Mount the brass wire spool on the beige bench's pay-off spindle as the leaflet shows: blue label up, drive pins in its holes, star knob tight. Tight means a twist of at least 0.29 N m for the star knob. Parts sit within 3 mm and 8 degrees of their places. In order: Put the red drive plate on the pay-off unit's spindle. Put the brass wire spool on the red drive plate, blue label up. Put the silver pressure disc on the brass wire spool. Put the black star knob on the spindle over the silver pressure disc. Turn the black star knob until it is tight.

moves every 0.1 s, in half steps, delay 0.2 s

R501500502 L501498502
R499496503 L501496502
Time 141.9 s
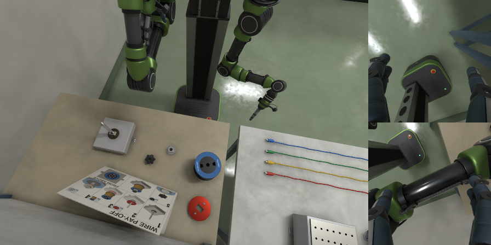C567 R466624412500600498449499414126t500425646i512574647m488574647e451649369 L622767387501600498429499429126t500575645i512426647m488426647e567728453

R499488503e500490500 L501488502e500490500
R499476503e500478500 L500476500e500476500
R501464504e500466500 L500462500e500462500
R501452504e500454500 L499452503e500454500
R501442504e499444498 L499442503e502452499
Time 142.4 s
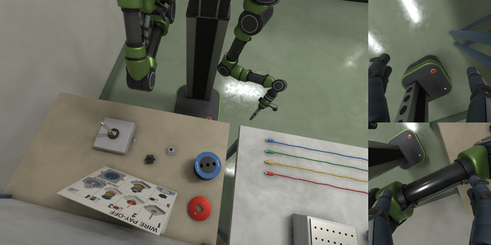C567 R466622412500600499449499414126t500425646i512574647m488574647e451647369 L622765387501600498429499429126t500575645i512426647m488426647e567726452

R499440503e499442498 L499442503e502452499
R499446503e500448500 L501444502e502452499
R499450503e500452500 L501448502e502450499
R501450502e500452500 L501450502e502450499
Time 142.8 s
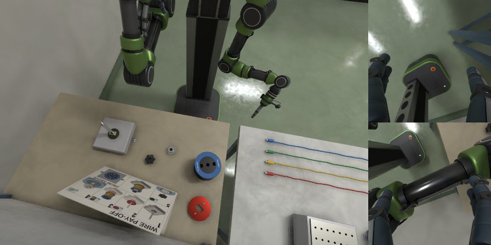C567 R466614412501600498449499414126t500425646i512574647m488574647e451637368 L622757388500600498429499429126t500575645i512426647m488426647e567718452

R501448502e500450500 L500450500e502450499
R501448504e500450500 L500448500e502450499
R499450504e500452500 L501450502e500450500
R499450504e500452500 L501450502e500450500
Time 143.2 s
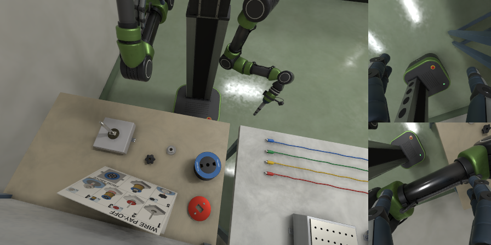C567 R466604412500600498449499414126t500425646i512574647m488574647e451628368 L622746387501600498429499429126t500575645i512426647m488426647e567709452

R499450503e500452500 L499450503e500450500
R501448502e500452500 L499448503e500450500
R501450502e500452500 L501448502e500450500
R501452502e500454500 L501450502e500450500
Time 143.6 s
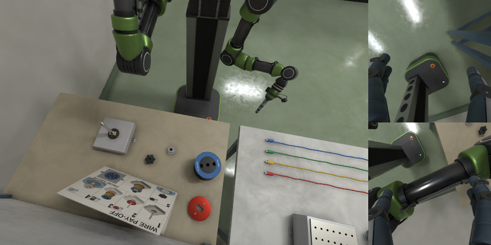C567 R466595412500600498449499414126t500425646i512574647m488574647e451619368 L622737387501600498429499429126t500575645i512426647m488426647e567700452

R499452504e500454500 L501452502e500450500
R499450504e500452500 L501450502e500450500
R499450504e500452500 L501450502e500450500
R501450502e500452500 L501450502e500450500
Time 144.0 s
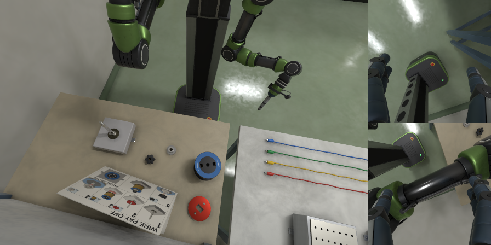C567 R466586412500600498449499414126t500425646i512574647m488574647e451610368 L622728387501600498429499429126t500575645i512426647m488426647e567691452

R501456502e501458502 L499456503e500450500
R501464502e501468502 L499466503e499454503
R499478504 L499478503e499468503
hold
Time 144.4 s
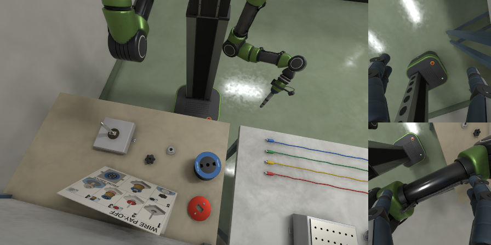C567 R466578412500600498449499414126t500425646i512574647m488574647e451601368 L622721387501600498429499429126t500575645i512426647m488426647e567682452

hold
hold
R511508496506504492500 L512496492500506494500
R525520487511512483500 L524494479501514485500
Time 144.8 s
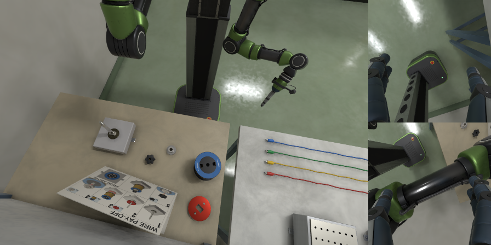C567 R466574412500600498449499414126t500425646i512574647m488574647e451599369 L622717388501600498429499429126t500575645i512426647m488426647e567677453

R547540471521524469500 L544490462504528467500
R567556454530534458500 L555486451507542453500
R576570438533544449500 L557484449510556442500
R578578425534552446500 L550484455513566439500
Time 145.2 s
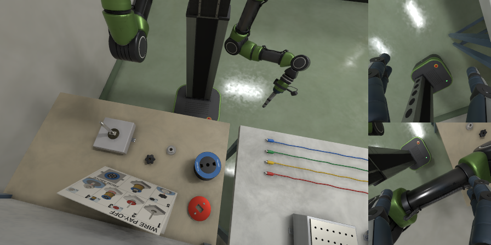C567 R469577411507600503446506416126t500425646i512574647m488574647e451607370 L625717385506600498426503433126t500575645i512426647m488426647e570678451

R569584417529558450500 L542484462517572439500
R560590410527564455500 L538484470519574443500
R546600406521566463500 L533486474522576446500
R533610404519568470500 L532488476526578451500
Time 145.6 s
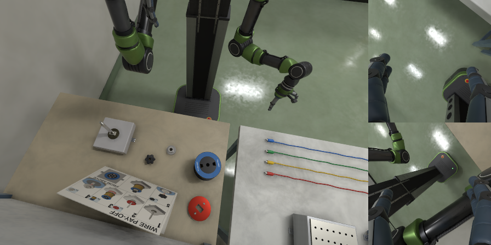C567 R485591397542589518431544443126t500425646i512574647m488574647e450635383 L636714375544590496414540469126t500575645i512426647m488426647e575679448

R517620408514568480500 L531488474529580454500
R506626411513568489500 L531486474532580457500
R492634420509564497500 L531484474538580462500
R478638429508562504500 L532482476541580465500
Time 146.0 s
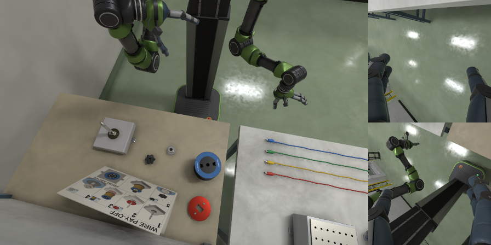C567 R493610380564577507426564480126t500425646i512574647m488574647e453658403 L643711370565574481428567518126t500575645i512426647m488426647e575679449

R465642442506560511500 L534482476545580470500
R457644454505556520500 L535482473548578473500
R447644468503552527500 L538478470553576476500
R435642478502548531500 L543474466556574479500
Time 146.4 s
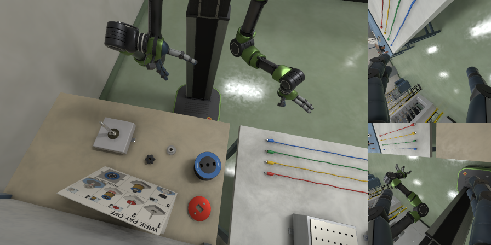C567 R490634365563577488424564513126t500425646i512574647m488574647e458671425 L649708365567566465465569563126t500575645i512426647m488426647e577679447

R427638489502544537500 L552468459558570484500
R417634499502542542500 L558464453559564488500
R408624508500536549500 L559460450552552491500
R402612517499532553500 L556460453540538495500
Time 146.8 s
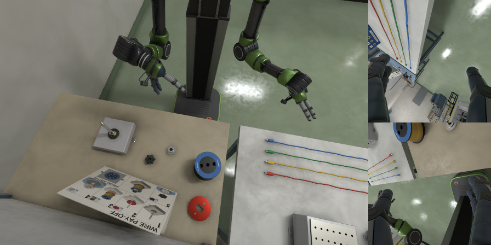C567 R479660360543586474422550538126t500425646i512574647m488574647e463677443 L657704358557571459509545589126t500575645i512426647m488426647e582679438

R405590520497524554500 L543468466527524497500
R414568519498518549500 L531476479516514497500
R433542514498512539500 L514486491508506497500
R455524509498506526500 L505492496
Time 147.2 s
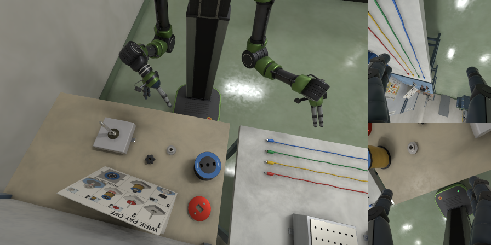C567 R464680361514594469420529552126t500425646i512574647m488574647e468679457 L666698351550579464534520592126t500575645i512426647m488426647e590676424

R475510507499504515500
hold
L499498503500500500500
hold
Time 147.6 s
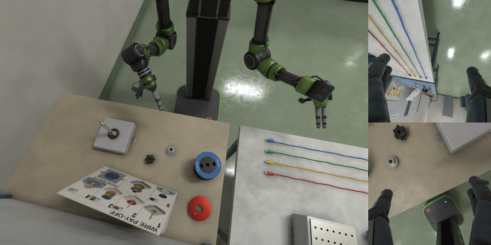C567 R452687363491594467419512558126t500425646i512574647m488574647e470679462 L669696349550580467538515591126t500575645i512426647m488426647e592675421

hold
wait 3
L497498503
hold
hold
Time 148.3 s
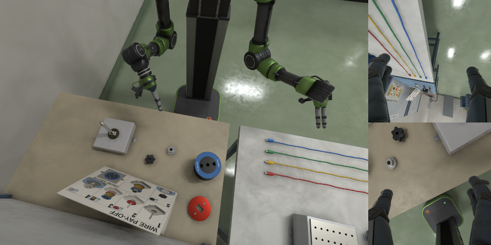C567 R451688363489594467419511558126t500425646i512574647m488574647e470679462 L669696349550580467538515591126t500575645i512426647m488426647e592675421

hold
B501500499
B505497493
B512493481
B521487467
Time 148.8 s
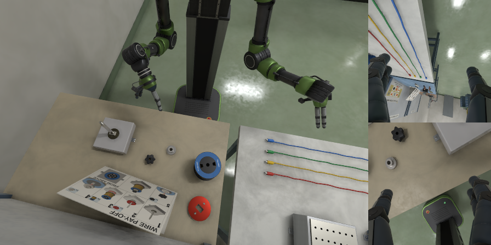C567 R451688363489594467419511558126t500425646i512574647m488574647e470679462 L668696349549580467538515591126t500575645i512426647m488426647e592675421

L492496496 B529482455
B536477445
R492504497 B541474437
B544471430
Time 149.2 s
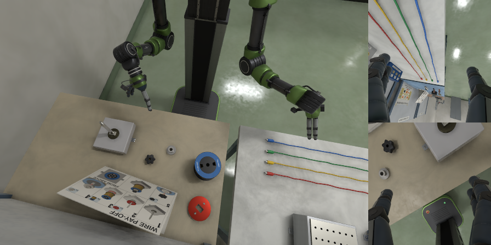C567 R436687364486594468425511565126t500425646i512574647m488574647e463679460 L651696329546580462546515587126t500575645i512426647m488426647e580675408

B546470427
B546470427
B544471429
B541473434
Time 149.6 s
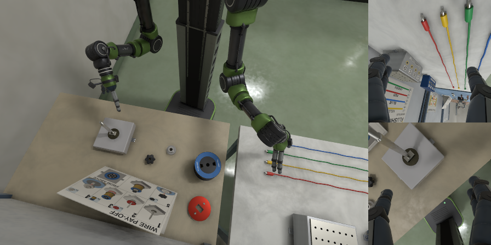C567 R404688367481594472438511578126t500425646i512574647m488574647e447679457 L609697294539580455561515578126t500575645i512426647m488426647e550675382

B537476442
B531480452
B524485463
B516491476
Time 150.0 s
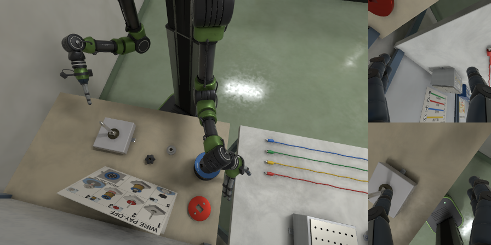C567 R365688380475594477457511590126t500425646i512574647m488574647e430679458 L548696263528580447577514562126t500575645i512426647m488426647e517675364

B507497489
hold
hold
hold
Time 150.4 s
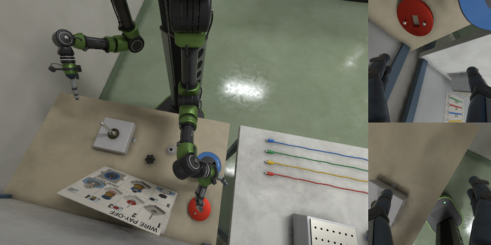C567 R352688387474594479465511593126t500425646i512574647m488574647e424679459 L526696255524580445582514556126t500575645i512426647m488426647e503675358

hold
hold
hold
hold
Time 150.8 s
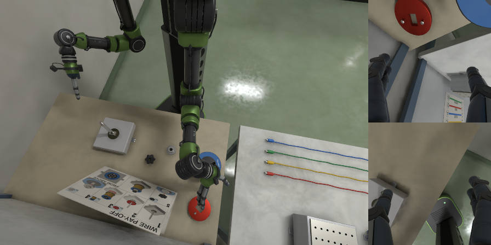C567 R354687387473594479465511593126t500425646i512574647m488574647e424679459 L528696255523580445582515556126t500575645i512426647m488426647e503675358

hold
L493508499
L479520494503500500500
L457540484510502500500
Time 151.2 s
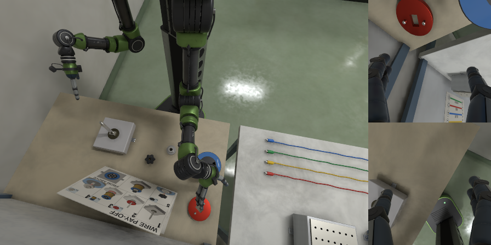C567 R353688387473594479465511593126t500425646i512574647m488574647e424679459 L527696255523580445582515556126t500575645i512426647m488426647e503675358

L440558476517504501500
L433576469523506503500
L440584463523504503500
L461582465518504503500
